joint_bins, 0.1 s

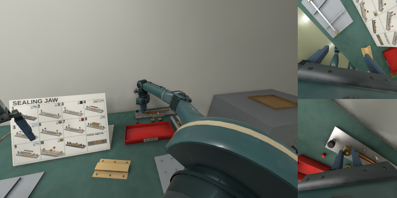R joints 69 57 -59 52 73 -94 -14, 515 -543 882, -2 -1 -100, 10 -99 1, 25. L joints 112 17 -92 80 -70 98 -116, 478 44 1088, 0 0 -100, 0 -100 0, 110. Torso joints 358. Base. Head -51 28. Camera 86 -71 1315, 55 -69 -47, -78 -63 0

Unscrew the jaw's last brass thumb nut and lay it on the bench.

130 128 124 127 130 129 84 43 128 128 128 128 128 128 128 255 128 128 128 128 128 128
